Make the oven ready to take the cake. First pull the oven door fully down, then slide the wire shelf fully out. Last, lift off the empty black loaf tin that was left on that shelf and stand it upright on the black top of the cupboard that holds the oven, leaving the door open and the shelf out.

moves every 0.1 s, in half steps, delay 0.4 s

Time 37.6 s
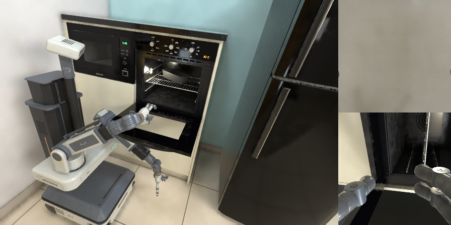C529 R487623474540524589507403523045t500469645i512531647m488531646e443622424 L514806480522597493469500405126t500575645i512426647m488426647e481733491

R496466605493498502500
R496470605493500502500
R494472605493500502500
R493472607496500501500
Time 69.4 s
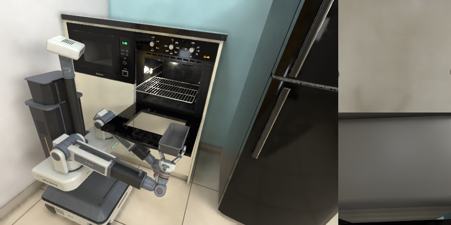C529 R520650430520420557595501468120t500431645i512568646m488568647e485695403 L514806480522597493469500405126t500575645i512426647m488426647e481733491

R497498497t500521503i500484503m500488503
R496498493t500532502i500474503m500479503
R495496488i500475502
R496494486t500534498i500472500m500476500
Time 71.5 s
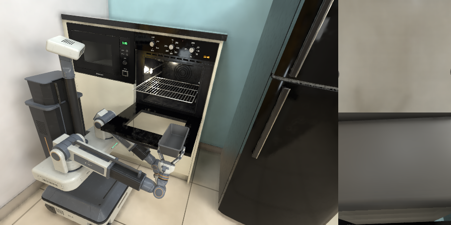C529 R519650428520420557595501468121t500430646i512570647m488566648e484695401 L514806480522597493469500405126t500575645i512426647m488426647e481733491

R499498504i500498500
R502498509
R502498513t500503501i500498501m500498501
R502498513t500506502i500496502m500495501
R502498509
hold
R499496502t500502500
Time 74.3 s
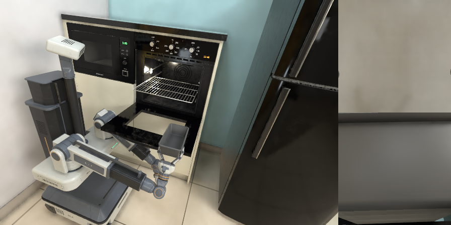C529 R519650427520420557595501468108t500437646i512564648m488561648e484695400 L514806480522597493469500405126t500575645i512426647m488426647e481733491

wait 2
R498502499
R496510499498500501500
R499514504496500501500i500499500
R502510513t500499500m500501500
R503504518t500498500i500499499m500502500
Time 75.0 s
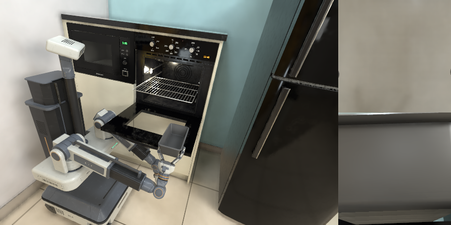C529 R519650427520420557595501468116t500434646i512569648m488565648e484695400 L514806480522597493469500405126t500575645i512426647m488426647e481733491

R501500511t500498500
Rm500502499
Ri500501499
Rt500499499
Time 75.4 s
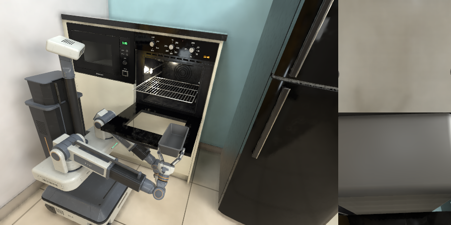C529 R520653428520421559595501468116t500434646i512568648m488565648e484696400 L514806480522597493469500405126t500575645i512426647m488426647e481733491

hold
Rt500504500i500497500m500496500
Rt500506500i500496500m500495500
Ri500496500
Rt500503500i500496500m500496500
Ri500496500m500496500
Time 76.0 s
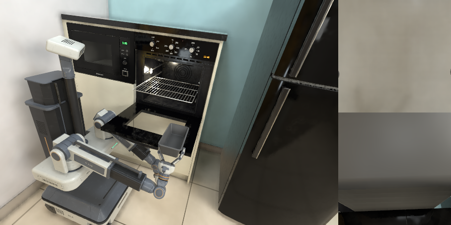C529 R520653429520422559595501468120t500431645i512568647m488567647e484696401 L514806480522597493469500405126t500575645i512426647m488426647e481733491

Rt500502500i500496500m500496500
Rt500503500i500496500m500496500
Rt500503500i500496500m500496500
Rt500498500i500501500m500495500
Rm500495500
Rt500506501i500496501m500497501
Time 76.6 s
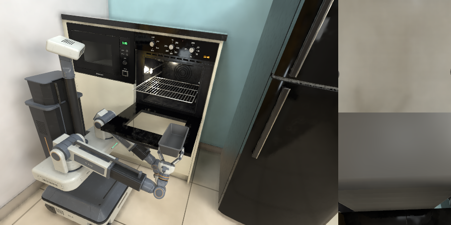C529 R520653429520422559595500468106t500437646i512561647m488560647e484696401 L514806480522597493469500405126t500575645i512426647m488426647e481733491

Rt500520501i500485501m500487501
Rt500533500i500476501m500478501
Rt500535499i500474500m500473499
Rt500535498i500473499m500472498
hold
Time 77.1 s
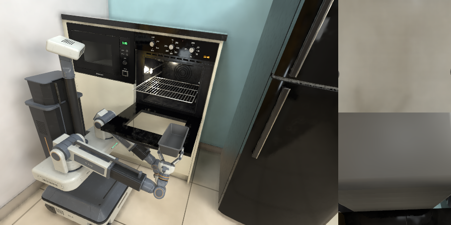C529 R520653429520422559595500468103t500437646i512559647m488555647e484696401 L514806480522597493469500405126t500575645i512426647m488426647e481733491

Rm500473499
R498488499
R497476497502500501500
R497460497
R497448495504500499500
R496438493505500497500
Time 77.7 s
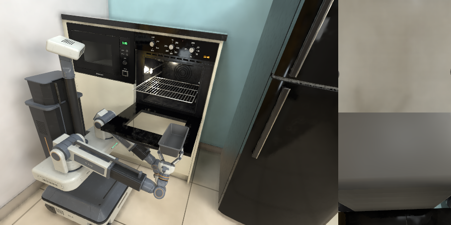C529 R520653429520422559595500468098t500440646i512557647m488554647e484696401 L514806480522597493469500405126t500575645i512426647m488426647e481733491

R495432494505500497500
R497452497
hold
hold
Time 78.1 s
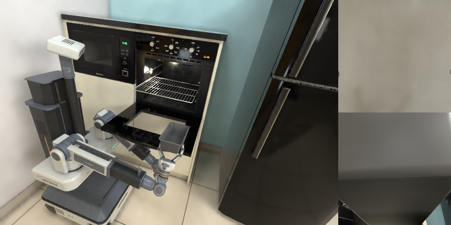C529 R520645428520421558595501468098t500440646i512557647m488555647e484691401 L514806480522597493469500405126t500575645i512426647m488426647e481733491

R498496501502500499500
hold
E500497
E503482
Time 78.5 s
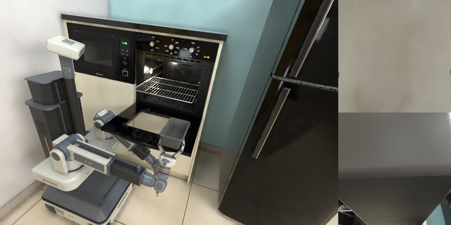C529 R519638428519420557595501468098t500440646i512557647m488555647e484685401 L514806480522597493469500405126t500575645i512426647m488426647e481733491

E507457
E510436
E511433
E508452
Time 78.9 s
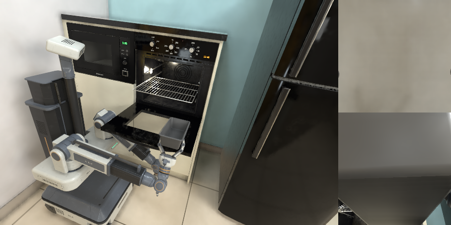C529 R519638428519420556595500468098t500440646i512557647m488555647e484685401 L514806480522597493469500405126t500575645i512426647m488426647e481733491

hold
hold
hold
hold
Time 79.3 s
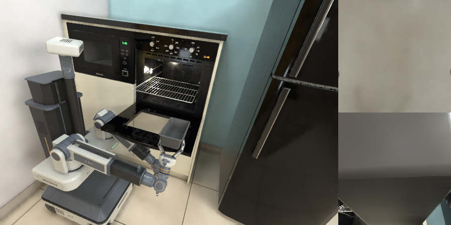C529 R519638428519420556595500468098t500440646i512557647m488555647e484685401 L514806480522597493469500405126t500575645i512426647m488426647e481733491

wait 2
R499482502504500499500
R497468501
R496456505505500498500
R495452507505500498500
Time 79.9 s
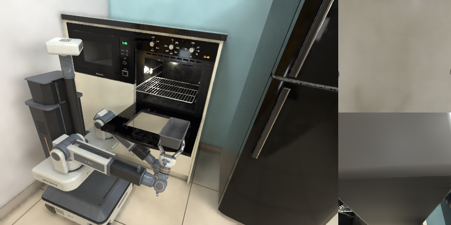C529 R519638428519420556595500468098t500440646i512557647m488555647e484685401 L514806480522597493469500405126t500575645i512426647m488426647e481733491

R494446511505500498500
R493440514505500498500
R490432522507500498500
R488424528507500498500
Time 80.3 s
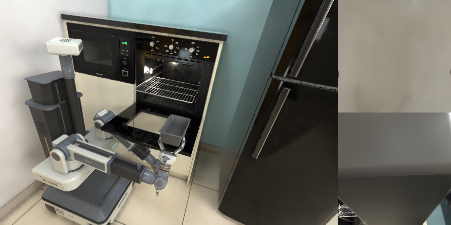C529 R519632428519418554595500468098t500440646i512557647m488555647e484681402 L514806480522597493469500405126t500575645i512426647m488426647e481733491

R487416531507500498500
R485412535508500496500
R481408542508500496500
R480408546507502498500
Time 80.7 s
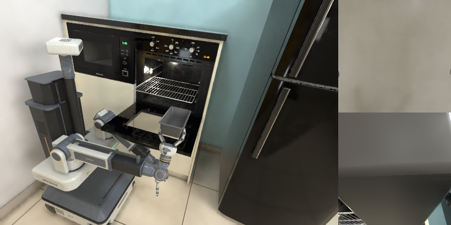C529 R518620431518416552595501468098t500441646i512557647m488555647e483673406 L514806480522597493469500405126t500575645i512426647m488426647e481733491

R480408546
R480410544
R481410542503500499500
R480410544
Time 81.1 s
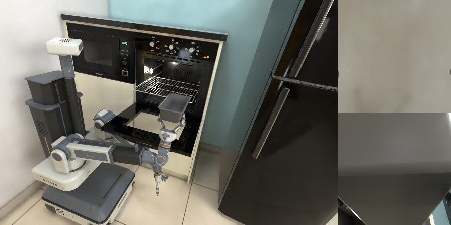C529 R515602439516414548595500468098t500441646i512557647m488555647e481660414 L514806480522597493469500405126t500575645i512426647m488426647e481733491

R483410543
R483410543
R482408540500500500500
R479408541
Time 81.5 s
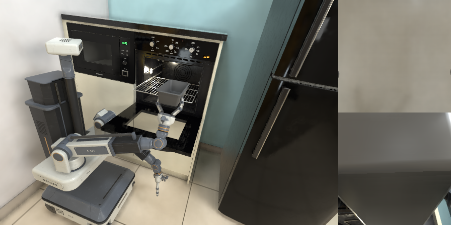C529 R511584448516413547595500468098t500441646i512557647m488555647e478645422 L514806480522597493469500405126t500575645i512426647m488426647e481733491

R479408541
R480408544
R480408544
R480410544
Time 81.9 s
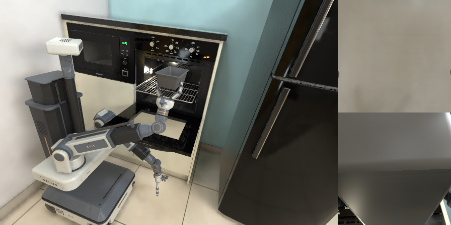C529 R509568456516413547595500468098t500441646i512557647m488555647e476630429 L514806480522597493469500405126t500575645i512426647m488426647e481733491

R481410542
R481410542
R481410542
R481408542
